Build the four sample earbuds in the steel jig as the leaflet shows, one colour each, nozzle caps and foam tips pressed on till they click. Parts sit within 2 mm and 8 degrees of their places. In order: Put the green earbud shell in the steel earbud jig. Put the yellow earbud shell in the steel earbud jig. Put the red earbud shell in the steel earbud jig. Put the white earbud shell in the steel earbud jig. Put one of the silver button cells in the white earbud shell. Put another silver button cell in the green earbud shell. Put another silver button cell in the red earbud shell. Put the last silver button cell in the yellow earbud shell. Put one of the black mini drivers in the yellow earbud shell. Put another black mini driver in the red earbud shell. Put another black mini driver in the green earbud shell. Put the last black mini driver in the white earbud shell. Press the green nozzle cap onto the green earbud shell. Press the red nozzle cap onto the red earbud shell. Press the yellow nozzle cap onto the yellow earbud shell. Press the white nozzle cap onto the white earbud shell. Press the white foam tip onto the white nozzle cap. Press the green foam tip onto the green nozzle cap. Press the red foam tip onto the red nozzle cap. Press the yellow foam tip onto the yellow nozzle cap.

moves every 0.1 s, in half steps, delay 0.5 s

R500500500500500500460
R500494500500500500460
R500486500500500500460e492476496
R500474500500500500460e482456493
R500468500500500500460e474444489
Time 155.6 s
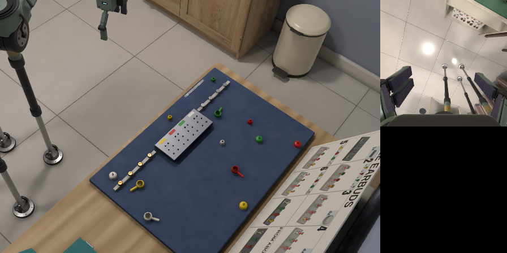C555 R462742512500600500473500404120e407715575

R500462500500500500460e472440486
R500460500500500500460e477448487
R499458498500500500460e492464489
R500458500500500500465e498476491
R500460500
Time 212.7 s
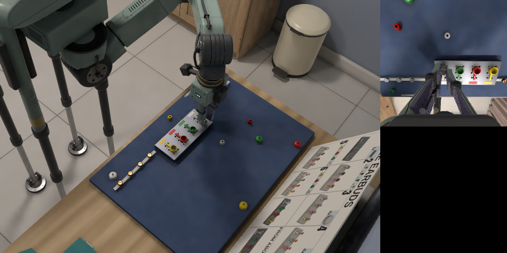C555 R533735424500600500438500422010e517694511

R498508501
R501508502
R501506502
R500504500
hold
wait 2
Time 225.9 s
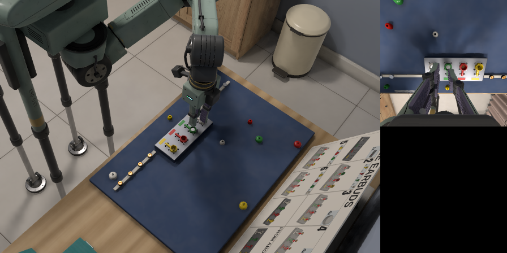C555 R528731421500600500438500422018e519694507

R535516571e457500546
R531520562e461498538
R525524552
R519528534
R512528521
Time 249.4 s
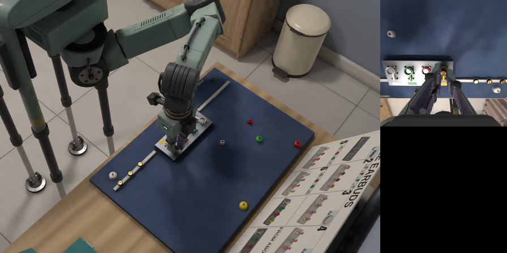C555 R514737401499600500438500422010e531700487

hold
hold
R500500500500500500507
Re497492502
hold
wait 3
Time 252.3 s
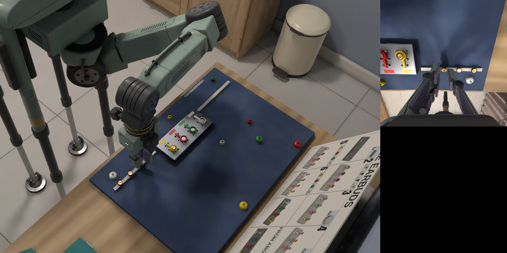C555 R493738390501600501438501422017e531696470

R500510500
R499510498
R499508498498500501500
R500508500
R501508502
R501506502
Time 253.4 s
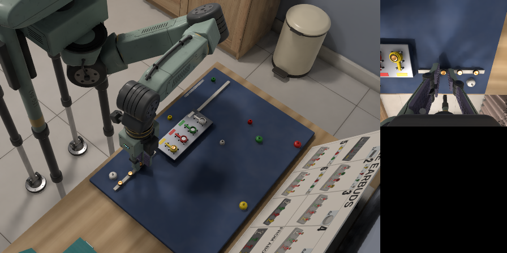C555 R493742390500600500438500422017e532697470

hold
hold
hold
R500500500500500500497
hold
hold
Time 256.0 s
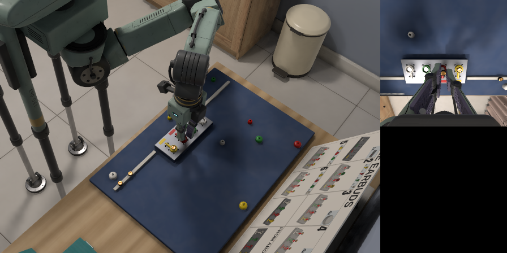C555 R520734409500600500437500422010e529701494

R498506501
R500508500
R502508499
R500508500
R500506500
hold
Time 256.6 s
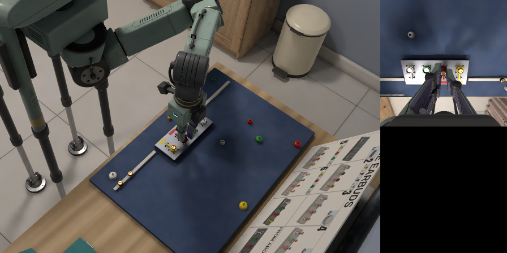C555 R520735409500600500437500422010e529702494

hold
R500500500501500502507
hold
R500500500500500500500
R500502500
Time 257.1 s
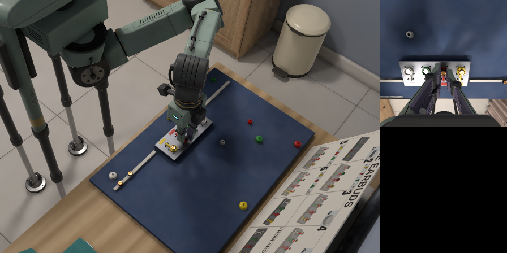C555 R520737409500600500437500422010e529703495

hold
hold
hold
R499488498
R496478498
R491474495
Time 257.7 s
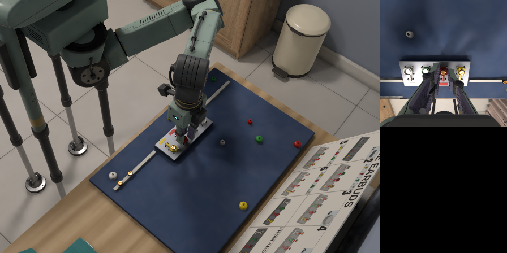C555 R520737409500600500437500422017e529703494

R483476488
R472480476
R459484466
R447490458e497468457
R440496453
R435502449
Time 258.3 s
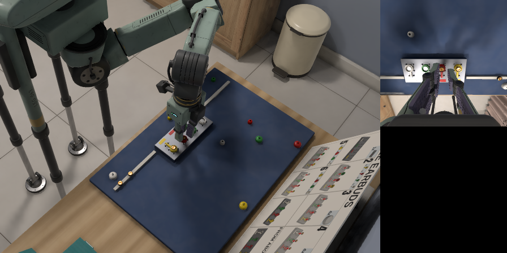C555 R519733408500600500437500422017e529701493

R434506448
R435510449498498501500e509500430
R439516451e512510427
R446522456
R457526465
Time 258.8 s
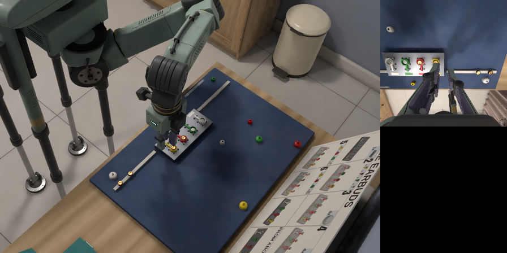C555 R506730398500600501437501422017e529694483

R469526476e508518461
R482526486e515536468
R492518493e512530480
Re505514494
hold
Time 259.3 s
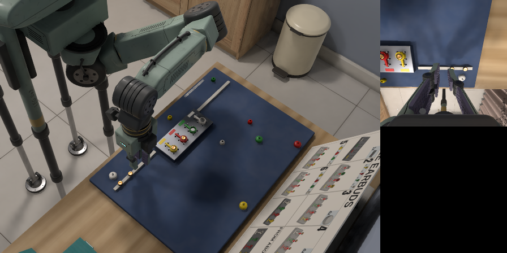C555 R491734386500600501438501422017e530692466

hold
hold
R500502500
R500506500
R500510500
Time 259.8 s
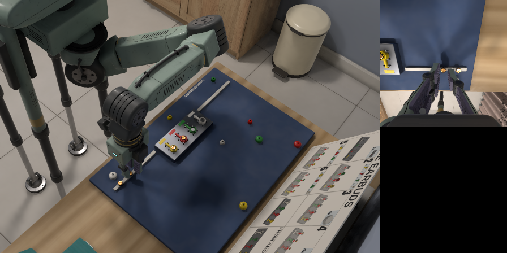C555 R487738383500600500438500422017e532697459

R500510500
R500510500
R500510500
R500510500
R500508500
hold
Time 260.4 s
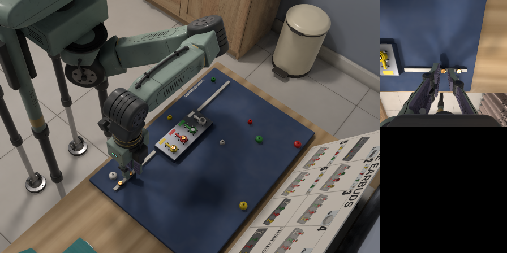C555 R487740383500600500438500422017e532698459

R500502500
hold
hold
R500500500500500500492
hold
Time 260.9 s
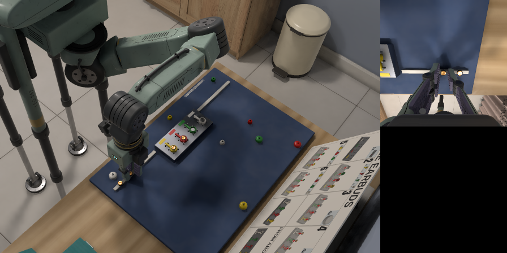C555 R487742383500600500438500422017e533699459

hold
hold
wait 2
R501486502499500498497
R501474502
R506468505500500500500
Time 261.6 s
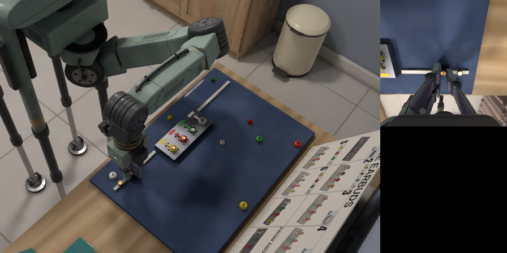C555 R487742383500600500438500422010e533699459

R512468509
R523470520
R535472531
R548480542
R557486547e505514562
R565492554
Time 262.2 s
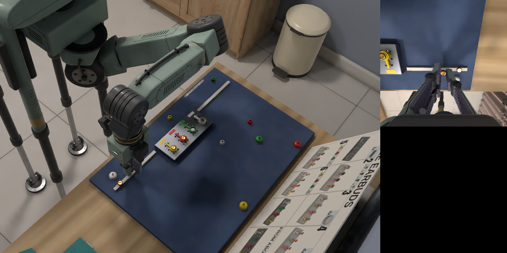C555 R488737384500600500438500422010e532697460

R568494561e494508583
R569498563e485500588
R568500561e483502582
R565504558e479498577
R563506555e477498568
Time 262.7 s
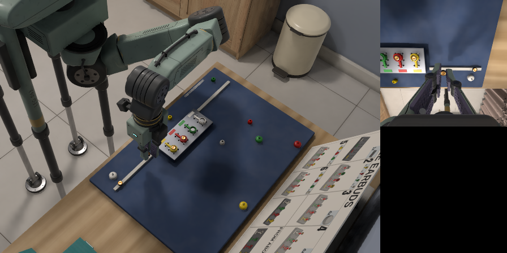C555 R499731393500600500438500422010e533699470

R557508547e482508555
R548512539e482506545
R534514527e481494535
R521514517e484488525
R510510510e491492515
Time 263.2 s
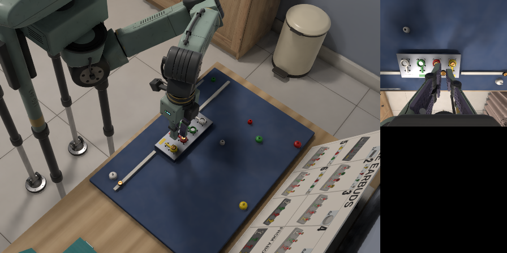C555 R517731409500600500438500422010e530701491

hold
hold
hold
R500502497
R500504497
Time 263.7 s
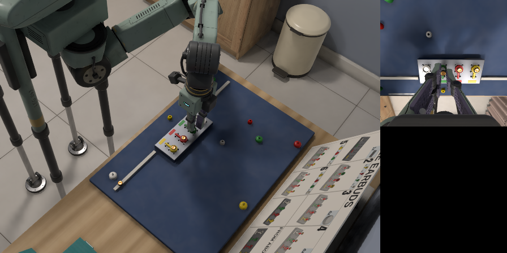C555 R526735417500600500438500422010e525701503

R499506498
R499508498
R500508500
R500508500
R500506500
hold
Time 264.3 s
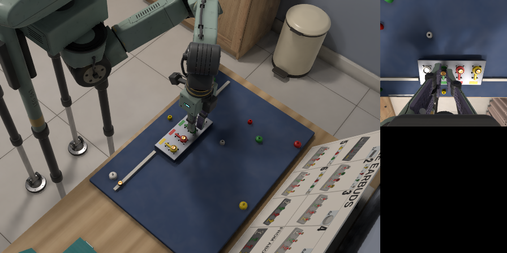C555 R526735417500600500438500422010e525701503

R500500500
hold
hold
hold
hold
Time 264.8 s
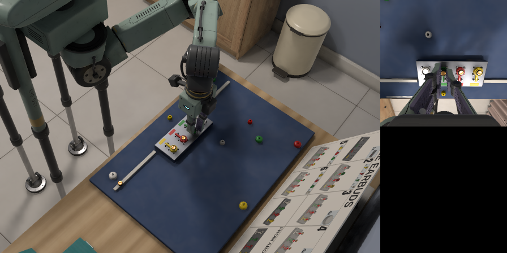C555 R526737417500600500438500422010e525702503

hold
R500500500500500500508
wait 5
R500492500
R499484498
R495478494
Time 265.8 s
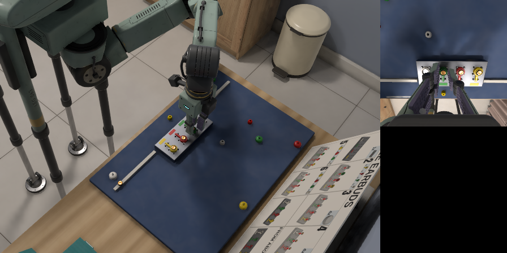C555 R526737417500600500438500422018e525702503

R490480490500502500500
R482482484500506500500
R473484478500510500500
R464488467500512500500
R455490459500514500500
R449494454500516500500e508478451
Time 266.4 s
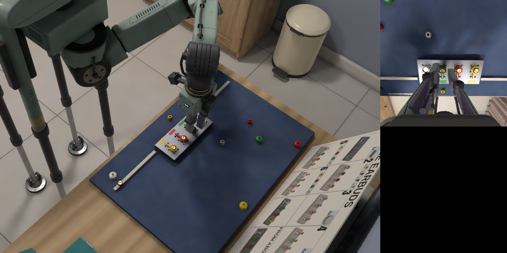C555 R526734416500600500438500422018e525700502

R444496450500518500500e507476447
R440500445500518500500e506478439
R436502441500518500500e507482434
R436506441498516501500e504484431
R435506442498516501500e513500422
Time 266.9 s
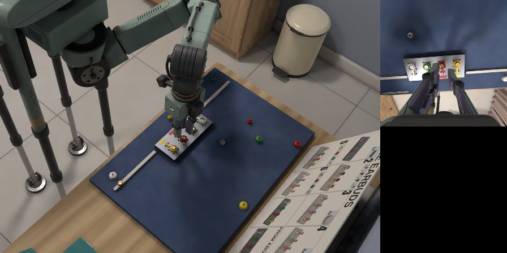C555 R517730408500600500430500429018e527697495

R436508444498516501500e518516412
R440512445500516500500
R446514451500516500500
R449514454498516501500
R458518462498514501500
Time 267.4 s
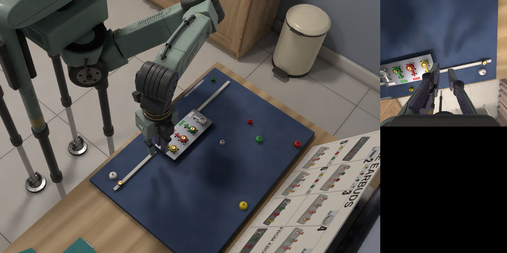C555 R501731394501600500420501440018e528691479

R465522469498512501500
R476522478
R485520487
R495512494
R499506498
